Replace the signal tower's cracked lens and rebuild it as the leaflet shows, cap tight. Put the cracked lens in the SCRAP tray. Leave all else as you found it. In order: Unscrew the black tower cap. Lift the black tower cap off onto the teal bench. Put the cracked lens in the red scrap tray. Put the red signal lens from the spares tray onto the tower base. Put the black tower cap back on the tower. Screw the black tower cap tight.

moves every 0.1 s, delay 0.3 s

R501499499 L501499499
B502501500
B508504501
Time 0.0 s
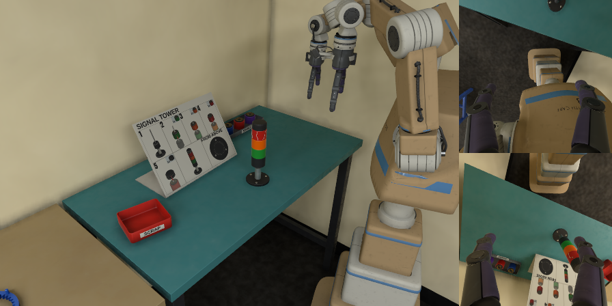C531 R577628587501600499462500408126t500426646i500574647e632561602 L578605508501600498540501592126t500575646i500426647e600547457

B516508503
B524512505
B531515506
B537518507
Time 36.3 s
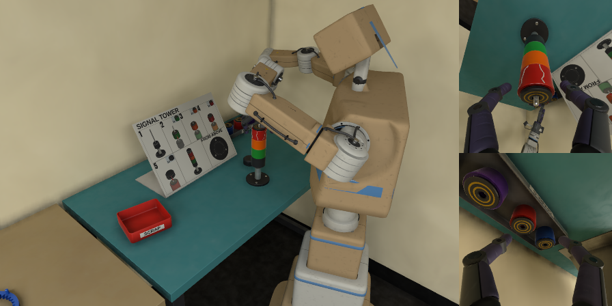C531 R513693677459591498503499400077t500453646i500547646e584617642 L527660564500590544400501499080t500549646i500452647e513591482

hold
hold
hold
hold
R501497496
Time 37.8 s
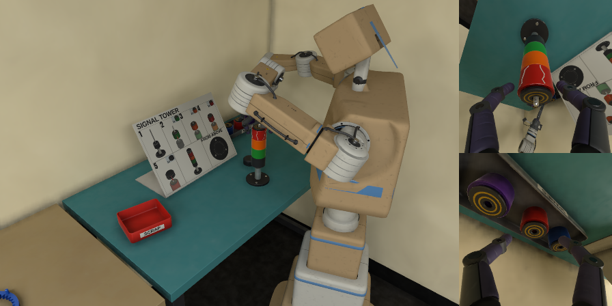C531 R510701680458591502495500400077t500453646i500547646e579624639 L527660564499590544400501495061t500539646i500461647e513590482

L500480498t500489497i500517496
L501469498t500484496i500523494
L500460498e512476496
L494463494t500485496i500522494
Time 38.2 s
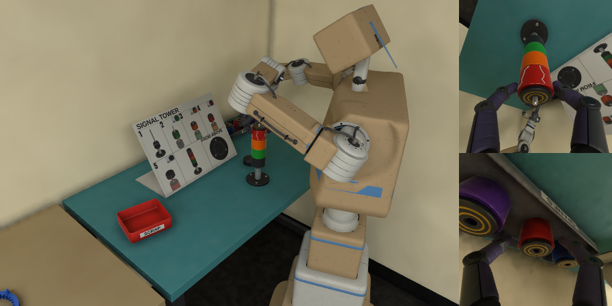C531 R509708680458591502495500400077t500453646i500547646e576628637 L527658564498590544400501493051t500534646i500467647e514588482

L486472488500499500500
L473487479500495500500
L463499473500491500500t500485497
L459506469500488500500
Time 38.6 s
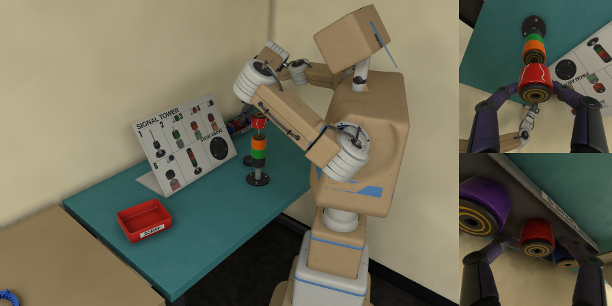C531 R509708681457590502495500400077t500453646i500547646e576628637 L525644563498590544400501493048t500533646i500468646e516580478

L459508468500486500500
L459513468500485500500
L459517469500485500500
L459521470500485501500
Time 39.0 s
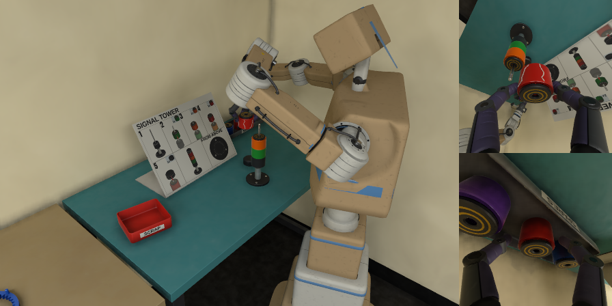C531 R509708680458591502495500400077t500453646i500547646e576628637 L510644552492590544402501480048t500532646i500468646e509582467

L460524471500486501500
L461525472500486500500
L460526472499486500500e491515486
Re499500499 L460525472500486501500
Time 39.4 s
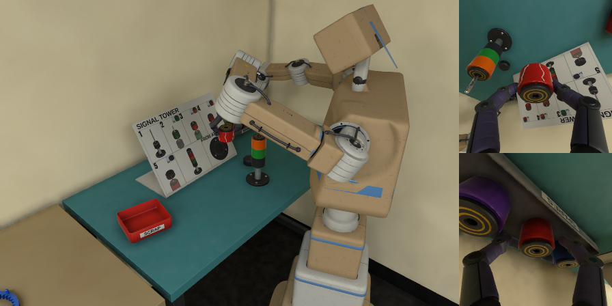C531 R509708680457590502495500400077t500453646i500547646e576628637 L492652540483589541409501459048t500532646i500468646e503588457

L460524472500486501500
L461526472500485500500
L462526472500486501500
L461525472500486501500
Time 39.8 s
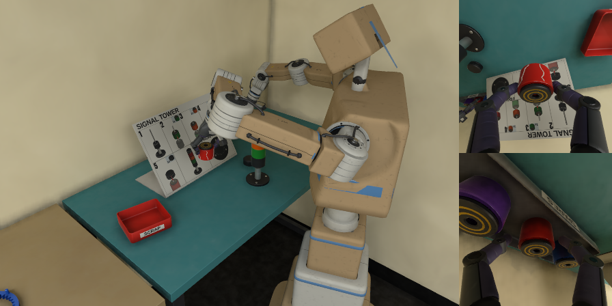C531 R509708680458591502495500400077t500453646i500547646e577627637 L474663529475590537419501442048t500532646i500468646e500595450

L460523473500486501500
L460524473500486501500
R502498497 L460525473500486501500
L461525472500486501500
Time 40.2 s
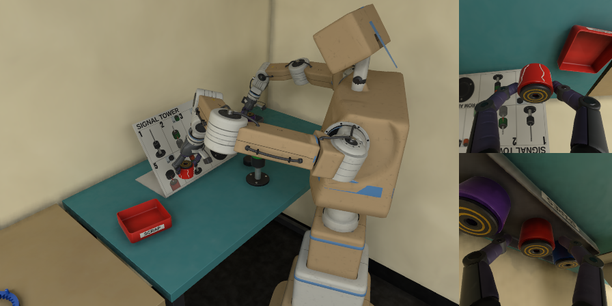C531 R509708680458591502495500400077t500453646i500547646e577627637 L455676516468590530434501425048t500532646i500468646e497603447

L463523473500486501500
L464522475500486501500
L466520478501487501500
L473516483501490501500
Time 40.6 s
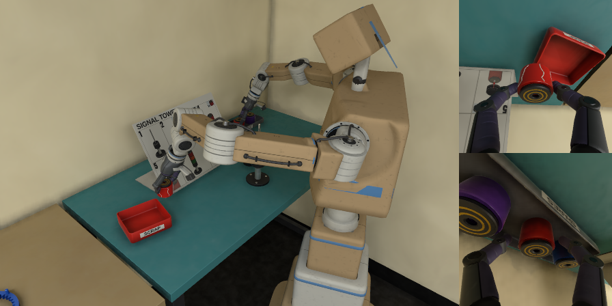C531 R509708680458591502495500400077t500453646i500547646e577627637 L440685506463590523448500414048t500532646i500468646e496610448

L483510489500494501500
L493504495500497501500
L499500498
hold
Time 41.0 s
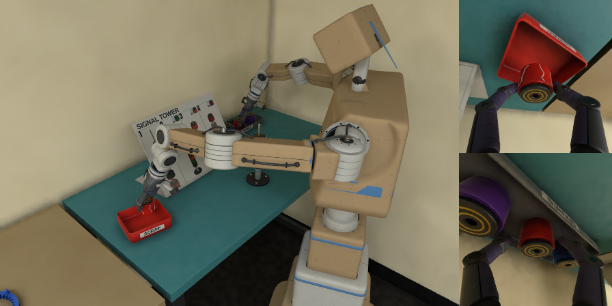C531 R509708680458591502495500400077t500453646i500547646e577627637 L426694498459590517463501407048t500532646i500468646e497617455

L502498498
hold
hold
hold
R503498496 L503498498
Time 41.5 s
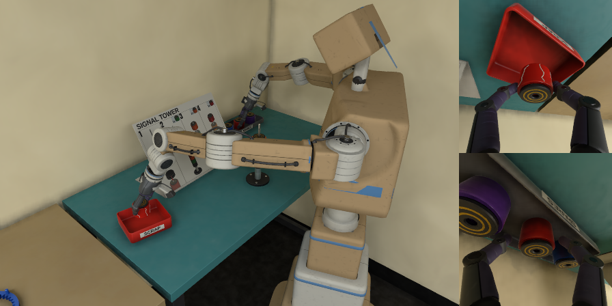C531 R509708680457590502495500400077t500453646i500547646e577627637 L425695498459590516465501406048t500532646i500468646e497617456

hold
L503499498
L503499499
hold
R502497497500499500500t500512500i500488500 L503502499
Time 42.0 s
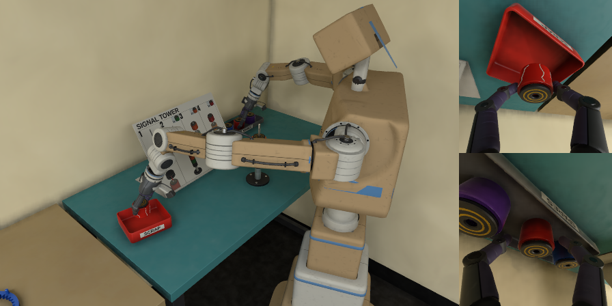C531 R509708680458590502495500400077t500453646i500547646e577627638 L425695497459590516465501406048t500532646i500468646e497617455

R503497497500498500500t500513500 L503509499
R503497496500497500500t500512500i500488500 L504518499
Rt500511500i500488500 L504526499
R502498496500498500500t500503499i500494499 L504525499
R502498497500498500500t500508498i500488497 L504519499
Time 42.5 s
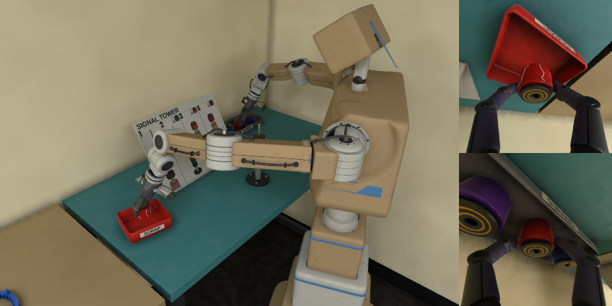C531 R510708680458591501498500400055t500465646i500536646e576627637 L425699498459590516465501406048t500532646i500468646e497620456

R503493496500498500500t500513497i500480495 L504511499
R503484496t500515497i500479495 L503504498
R504472493t500516497i500478495
R503462487
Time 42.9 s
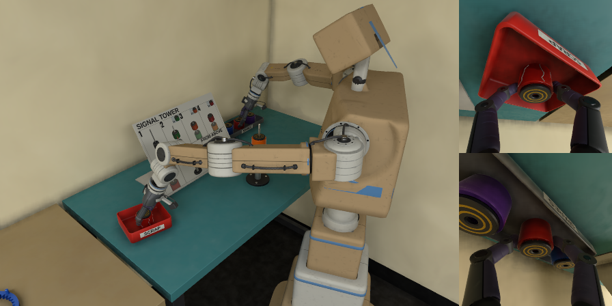C531 R510708680458591499501500400049t500467646i500533646e575627636 L426707498459590516465501406048t500532646i500468646e497625458

R505459476t500515496
R507460463
R508463454
R507465451
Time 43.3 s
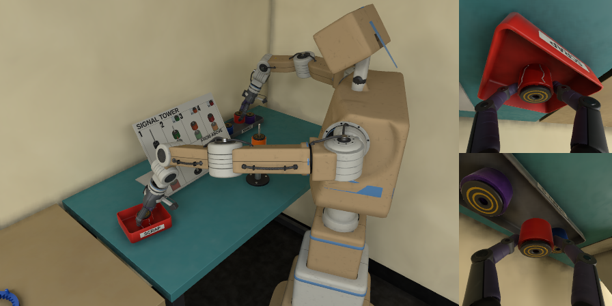C531 R510695676457590500501500400048t500468646i500533646e585618643 L426707498458589516465501406048t500532646i500468646e497626458

R506468451
R506469451e508487501
R506469451499499500500e504486500
R506469452e499486498
